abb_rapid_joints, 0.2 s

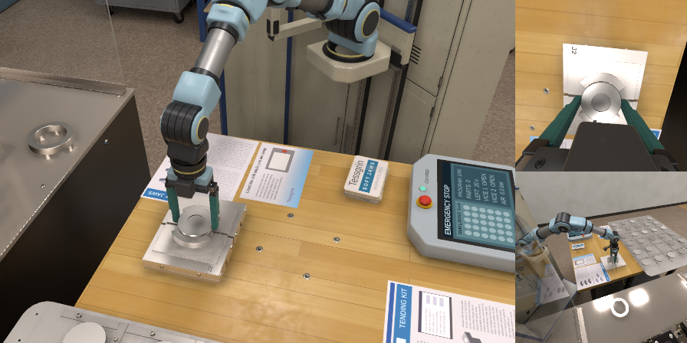R joints 77 56 22 67 -20 59 -8, 452 -750 63, 3 -2 -100, -71 -71 -1, 75. Torso joints 723. Camera 1144 -999 847, -64 37 -67, 51 86 -1
MoveAbsJ [76.5,55.9,22.3,66.7,-20.3,59.0,-8.4], vmax, fine, tool0;
g_MoveTo 75.1;
Set_torso [722.5];

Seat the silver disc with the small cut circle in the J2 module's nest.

MoveAbsJ [78.1,54.1,22.9,71.6,-20.3,52.3,-8.3], vmax, fine, tool0;
g_MoveTo 64.0;
